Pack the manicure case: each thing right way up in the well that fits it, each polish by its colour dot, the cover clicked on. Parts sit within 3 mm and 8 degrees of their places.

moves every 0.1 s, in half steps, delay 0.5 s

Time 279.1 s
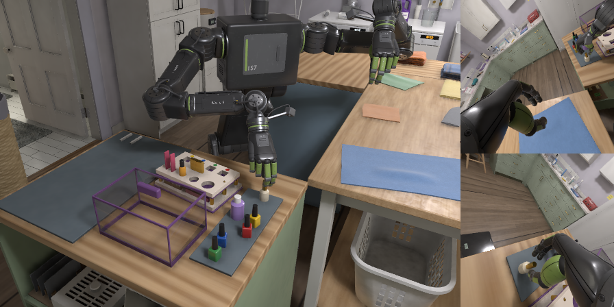C530 R529654480500600500518500402029t515525624i524568626m507569625r490540566l479539559e448610516 L613593533500600499515501599032t515477624i524430625m507430625r490459566l479461560e658586606

Rt500505500i500495500m500495500
hold
Rt500505500i500494500m500495500
Rt500504500i500494500m500494500
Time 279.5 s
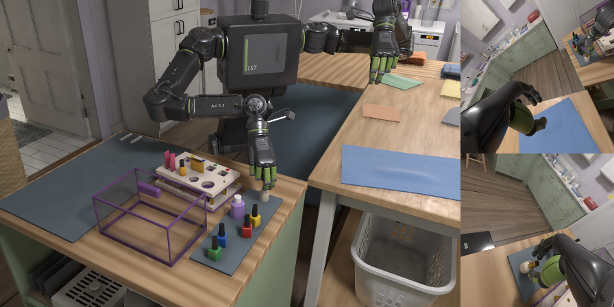C530 R529656479500600500518500402029t515525624i524568626m507569625r490540566l479539559e448611517 L613593533500600499515501599032t515477624i524430625m507430625r490459566l479461560e658586606

Rt500504500i500494500m500495500
Rt500504500i500494500m500494500
Rt500504500i500494500m500494500
Rt500504500i500494500m500494500
Rt500501500i500495500m500498500
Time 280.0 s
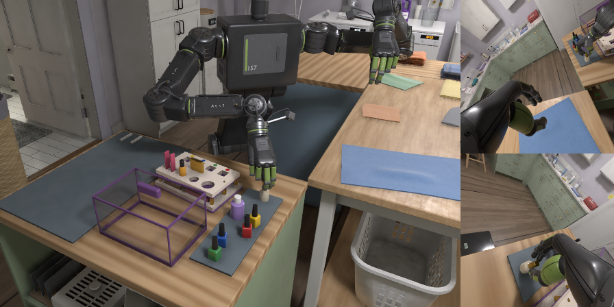C530 R529656479500600500518500402019t515530624i524564626m507564625r490540566l479539559e448611517 L613593533500600499515501599032t515477624i524430625m507430625r490459566l479461560e658586606

Rt501506498i499498499m499497498r500500499
Rt501511497i499498498m499496497r500500497l500500498
Rt501510497l501500497
Ri499496499m500495498r500500497
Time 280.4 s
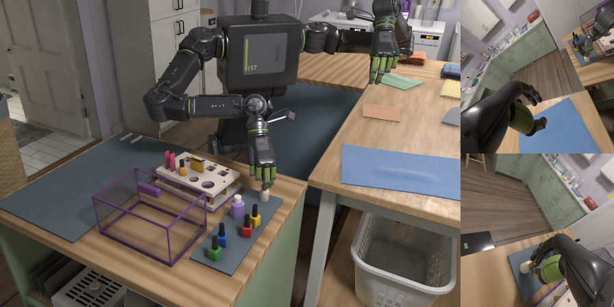C530 R529656479500600500518500402009t515533625i524556626m507558626r490540566l479539559e448611517 L613593533500600499515501599032t515477624i524430625m507430625r490459566l479461560e658586606

Rm500494498r500500497l501501497
Rt500508498i499495499r500500497
hold
Ri499497498r500500497l500500498
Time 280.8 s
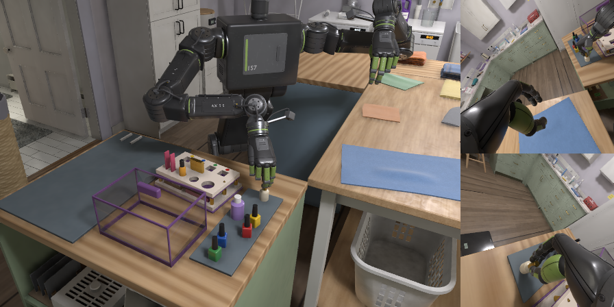C530 R529656479500600500518500402006t515534624i524554626m506557626r490540565l479539559e448611517 L613593533500600499515501599032t515477624i524430625m507430625r490459566l479461560e658586606

hold
R495500502
Rt499509497i499497499r500501498l500501498
hold
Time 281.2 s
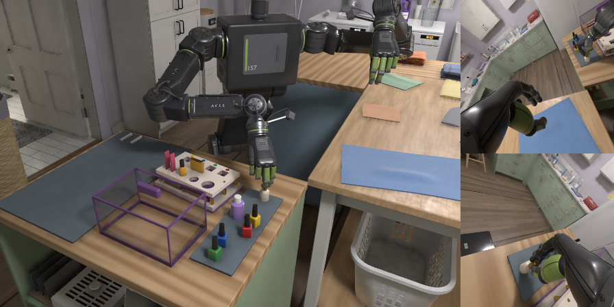C530 R529656479500600500518500402005t516535624i524554626m506557626r490540561l479540555e448611517 L613593533500600499515501599032t515477624i524430625m507430625r490459566l479461560e658586606

hold
R497494501t499508498r499502499l500501499
R497488501
R499476502
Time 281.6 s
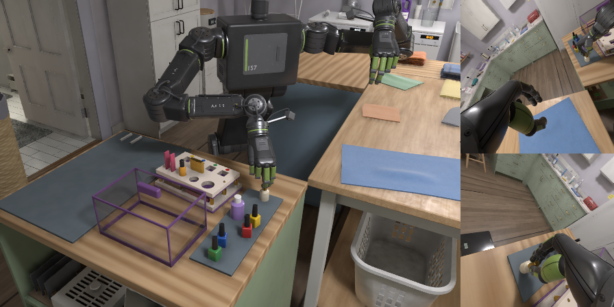C530 R529656479500600500518500402005t516535625i524554625m506557626r490540559l479540553e448611517 L613593533500600499515501599032t515477624i524430625m507430625r490459566l479461560e658586606

R499468502l500500501
R499460502i500498499r500500501
R499452502
R499444502
